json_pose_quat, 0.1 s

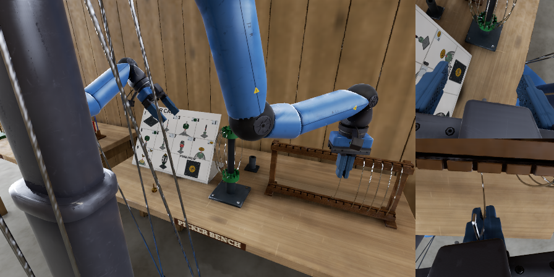R 358 -506 937, 0 -1 -100, 18 -98 1, 6. L 353 83 1057, 6 -67 -74, -100 -9 0, 94. Base. Camera -331 -381 1309, 84 38 -40, 40 -92 -3
{"right": {"position": [0.358, -0.506, 0.937], "rotation": [0.003, 0.996, 0.091, 0.000], "gripper": 0.006}, "left": {"position": [0.353, 0.083, 1.057], "rotation": [0.242, 0.689, -0.629, 0.265], "gripper": 0.094}, "base": [0.000, 0.000, 0.000]}

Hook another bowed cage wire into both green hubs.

{"right": {"position": [0.360, -0.483, 0.942], "rotation": [0.000, 0.986, 0.169, 0.000], "gripper": 0.000}}
